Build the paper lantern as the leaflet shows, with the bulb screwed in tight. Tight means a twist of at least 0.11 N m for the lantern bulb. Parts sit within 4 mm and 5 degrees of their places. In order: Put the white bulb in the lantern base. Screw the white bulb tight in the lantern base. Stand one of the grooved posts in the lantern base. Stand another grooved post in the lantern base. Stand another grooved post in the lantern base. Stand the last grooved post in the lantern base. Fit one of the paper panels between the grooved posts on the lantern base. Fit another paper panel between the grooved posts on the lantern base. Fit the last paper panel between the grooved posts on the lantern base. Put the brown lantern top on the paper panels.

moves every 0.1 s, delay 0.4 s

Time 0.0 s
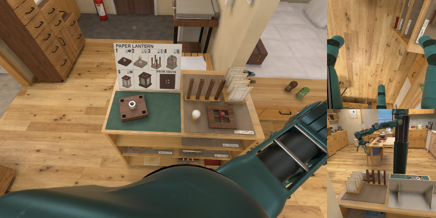C556 R626651307500600500538500592148t500416653i573542653m427542653e579573291

hold
B504500503
B514500511
B528501522
R501502505 B542501533
B553502541
R500503506 B559502546
R499501503 B562503549
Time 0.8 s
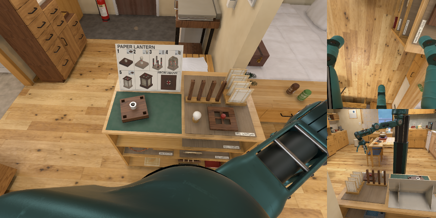C555 R626650307500600501538499592148t500416653i573542653m427542653e579573291

B562503549
B558503545
B551502538
B541501530
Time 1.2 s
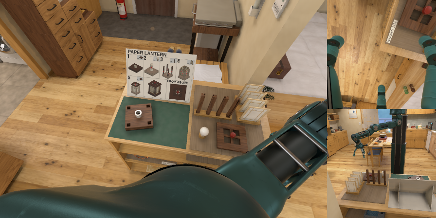C556 R625651307500600500538500592148t500416653i573542653m427542653e578573286

B528501521
B513500511
R499497494
hold
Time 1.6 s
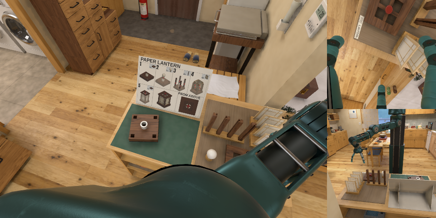C556 R626651306500600500538500592148t500416653i573542653m427542653e578573287

hold
hold
R501502504
hold
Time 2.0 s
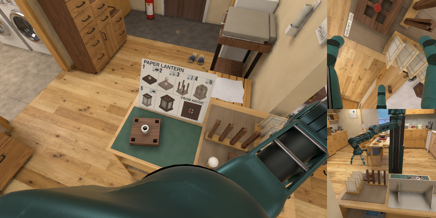C556 R626651306500600500538501592148t500416653i573542653m427542653e579573291

hold
hold
hold
hold
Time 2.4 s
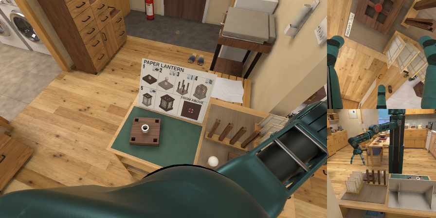C556 R626651306500600500538500592148t500416653i573542653m427542653e579573290

R500499501
R500494501e500494500
R500486500e500488500
R500479499e500479500
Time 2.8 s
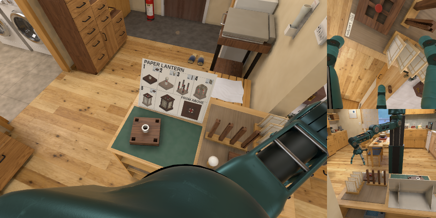C556 R626651307500600500538500592148t500416653i573542653m427542653e579573291

R499475499e501475500
R499475500e500476500
R500476501e500477500
R500477500e500478500
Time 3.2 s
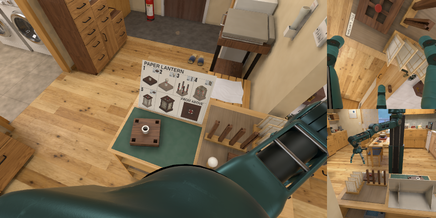C556 R626651307500600500538500592148t500416653i573542653m427542653e579574291

R500477500e500477500
R499477499e500477500
R499479500e500478500
R500484500e499485499
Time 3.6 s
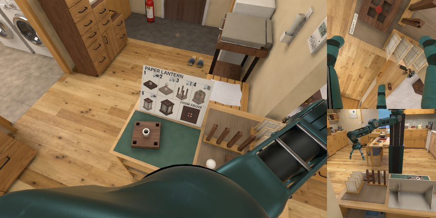C556 R626649307500600500538500592148t500416653i573542653m427542653e579573291

R500491500e500493500
hold
R500500500
hold
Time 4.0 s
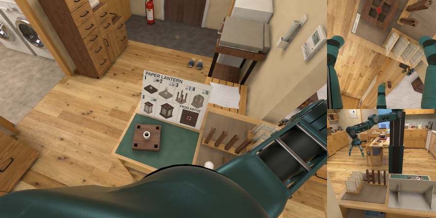C556 R626650307500600500538500592148t500416653i573542653m427542653e579573291

hold
R496504502498491503500t500504500i497498500m503498500
R491512504497481506500t500509500i492495500m508495500e490534505
R484526507497471508500t500511500i490494500m510494500e482551506
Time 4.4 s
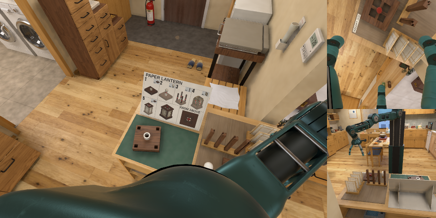C556 R626651306500600500538500592148t500416653i573542653m427542653e579573291

R478536508498463509500t500510500i491495500m509495500
R470541507500462508500t500507500i491495500m509495500
R466539506503466505500t500505500i491495500m509495500
R461539504504468503500t500505500i491495500m509495500
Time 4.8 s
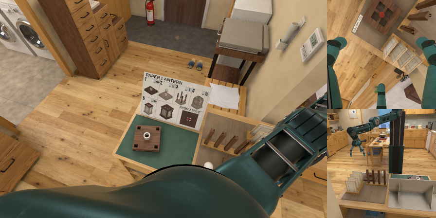C556 R623654308495600497521504598137t500423653i567538653m433538653e577580292

R456539503504468502500t500506500i491495500m509495500
R451541502505467501500t500508500i490495500m510494500
R449541501506468500500t500508500i490494500m510494500
R448540499507470501500t500508500i490494500m510494500
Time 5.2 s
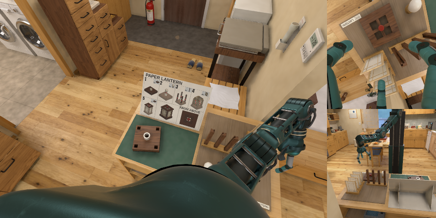C556 R610671310487599493468503595113t500433653i555532653m445532653e563609291

R447539498508470502500t500508500i490494500m510494500
R448537497508469503500t500508500i496497500m504497500
R448535497509469504500t500509500i496498500m504498500
R452533497509472504500t500511500
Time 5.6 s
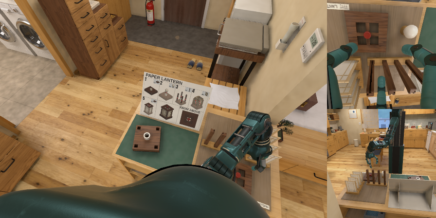C556 R590689311489599494428496570089t500442653i544525653m457525653e540633281

R468529498507481503500t500503499i493496498m508496498
R485523499504491502500t500511497i483490495m517490495
R495513501502497501500t500502500i498499500m502499500
Rt500501501i506503502m494503502
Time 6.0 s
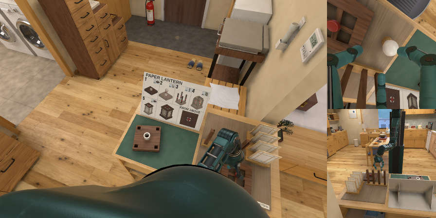C556 R568704309485599500406486530071t500453653i537521653m463521653e520645265

R500500500500500500500t500498501i509505502
hold
Rm498501500
hold
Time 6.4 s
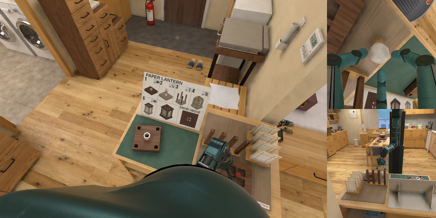C556 R561712309483598503403483516052t500461652i528516651m472516651e514647258

hold
R501508501
R502516501
R501519501
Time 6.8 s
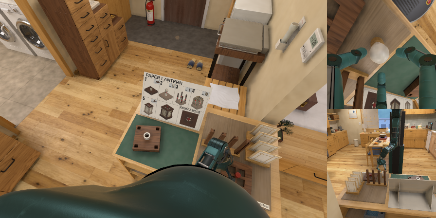C556 R561712309483598503403483516063t500460652i535520652m466520653e514647258

R500517501
R500511501
hold
hold
